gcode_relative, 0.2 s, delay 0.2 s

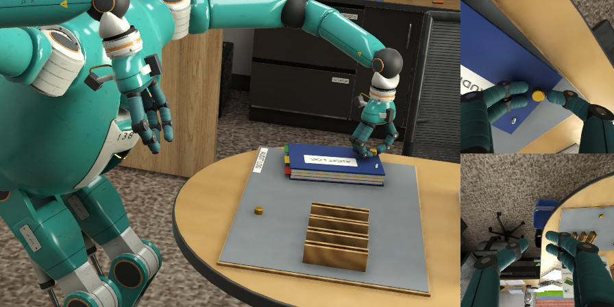R 415 -394 1033, 36 8 -93, -25 97 -1, 27, tips 0 -23 146, 12 21 147, -12 21 147. L 614 332 777, -1 0 -100, 56 83 0, 25, tips 0 22 129, 12 -20 130, -12 -21 131. Base. Camera 971 -1397 1521, -36 84 -40, 91 42 6

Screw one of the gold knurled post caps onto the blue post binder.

T2 G91 G1 X0.4 Y-0.1 Z0.5 A-0.1 B-0.2 C25.8 S20.3
T2 M100 (thumb) 0.0 -4.9 0.0
T2 M100 (index) 0.0 4.1 0.1
T2 M100 (middle) 0.0 4.1 0.1
